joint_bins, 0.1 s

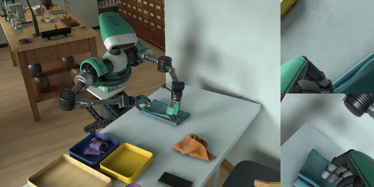R joints 78 76 -80 130 128 -37 -63, 380 -74 59, 2 42 -91, 4 91 42, 26, tips 15 26 124, 21 68 126, 4 68 125, -13 68 121, -27 70 110. L joints 102 -3 -86 43 95 -81 -47, 609 -56 49, 2 40 -91, 4 91 40, 0, tips 15 -40 126, 21 -51 126, 3 -50 126, -13 -47 122, -27 -49 110. Torso joints 140. Base. Camera 1496 -1370 1075, -58 66 -47, 77 63 -6

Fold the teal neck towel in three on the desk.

128 128 128 128 128 128 128 69 128 128 128 128 128 128 128 128 128 128 128 128 128 128 128 128 132 130 133 128 129 128 0 128 128 128 128 128 128 128 128 128 128 128 128 128 128 128 128 128 128 128
